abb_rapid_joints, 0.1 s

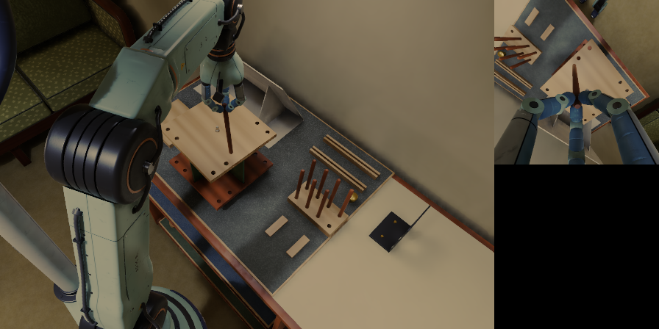R joints -27 11 84 -2 81 -78, 423 207 1258, 0 -1 -100, -26 96 -1, 7, tips 0 -11 146, 11 6 147, -10 5 147. Torso joints 322. Base. Camera 62 -248 1876, 38 40 -83, 73 -69 0
MoveAbsJ [-27.4,10.8,84.3,-2.3,81.4,-77.6], vmax, fine, tool0;
g_MoveTo 6.7;
Set_thumb [0.0,-10.9,146.1];
Set_index [10.5,5.6,147.3];
Set_middle [-9.9,5.3,147.3];
Set_torso [321.6];
Set_base [0.0,0.0,0.0];

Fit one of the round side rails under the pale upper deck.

MoveAbsJ [-33.5,12.5,81.0,-2.2,83.3,-71.6], vmax, fine, tool0;
g_MoveTo 0.0;
Set_thumb [0.0,-2.7,142.3];
Set_index [-1.0,0.0,141.0];
Set_middle [2.5,-1.4,140.0];
Set_base [-0.1,0.0,0.0];
